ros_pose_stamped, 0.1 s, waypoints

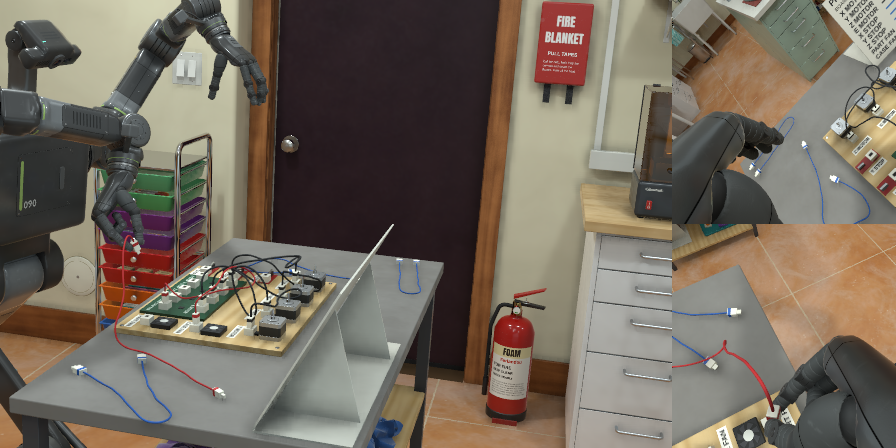R 474 -150 1028, 64 4 -77, -44 -81 -40, 1, tips 15 36 124, 16 58 126, 7 45 63, -10 43 56, -22 42 51. L 405 268 1261, 0 0 -100, -100 0 0, 96, tips 15 12 123, 21 -106 124, 4 -106 125, -13 -107 122, -28 -104 102. Base. Camera 1554 -1401 1498, -45 86 -25, 88 47 5
right_pose: {position: {x: 0.4735, y: -0.1504, z: 1.0280}, orientation: {x: -0.896, y: 0.287, z: -0.316, w: 0.122}}
right_gripper: {position: 0.0008}
right_thumb: {thumb_x: 0.0152, thumb_y: 0.0358, thumb_z: 0.1239}
right_index: {index_x: 0.0162, index_y: 0.0579, index_z: 0.1261}
right_middle: {middle_x: 0.0068, middle_y: 0.0453, middle_z: 0.0632}
right_ring: {ring_x: -0.0098, ring_y: 0.0433, ring_z: 0.0564}
right_little: {little_x: -0.0220, little_y: 0.0417, little_z: 0.0513}
left_pose: {position: {x: 0.4050, y: 0.2685, z: 1.2606}, orientation: {x: 0.707, y: -0.707, z: 0.001, w: 0.001}}
left_gripper: {position: 0.0960}
left_thumb: {thumb_x: 0.0150, thumb_y: 0.0120, thumb_z: 0.1231}
left_index: {index_x: 0.0211, index_y: -0.1057, index_z: 0.1242}
left_middle: {middle_x: 0.0040, middle_y: -0.1062, middle_z: 0.1253}
left_ring: {ring_x: -0.0125, ring_y: -0.1069, ring_z: 0.1215}
left_little: {little_x: -0.0281, little_y: -0.1044, little_z: 0.1022}
base: {forward: 0.0000, left: 0.0000, turn_left: 0.000}

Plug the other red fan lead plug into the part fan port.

right_pose: {position: {x: 0.4891, y: -0.1459, z: 0.9609}, orientation: {x: -0.943, y: 0.009, z: -0.324, w: 0.073}}
right_gripper: {position: 0.0000}
right_thumb: {thumb_x: 0.0172, thumb_y: 0.0438, thumb_z: 0.1219}
right_index: {index_x: 0.0168, index_y: 0.0482, index_z: 0.1226}
right_ring: {ring_x: -0.0099, ring_y: 0.0427, ring_z: 0.0566}
right_little: {little_x: -0.0217, little_y: 0.0417, little_z: 0.0520}
left_pose: {position: {x: 0.4050, y: 0.2683, z: 1.2611}, orientation: {x: 0.708, y: -0.707, z: 0.000, w: 0.001}}
base: {forward: 0.0000, left: -0.0009, turn_left: 0.000}
